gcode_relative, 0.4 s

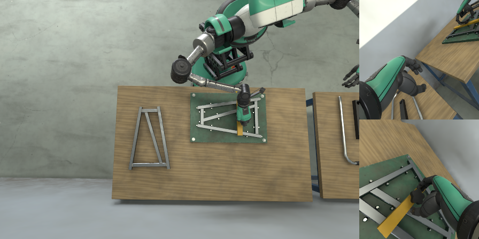R 524 -227 79, -3 -3 -100, 100 -9 -2, 57, tips 15 11 124, 23 83 125, 7 83 125, -10 41 61, -22 40 54. L 584 357 169, 27 -33 -91, -58 70 -42, 36, tips 15 -21 124, 23 -72 126, 6 -73 126, -10 -41 66, -21 -40 59. Base. Camera 527 -625 1200, -11 5 -99, 40 92 0

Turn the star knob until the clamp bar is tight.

T1 G91 G1 X1.0 Y-1.3 Z0.0 A1.0 B-0.2 C41.5 S58.2
T1 M100 (ring) 0.0 -0.6 1.8
T1 M100 (little) -0.5 0.0 1.2
T2 G91 G1 X0.0 Y0.0 Z0.0 A0.0 B0.0 C0.0 S36.3
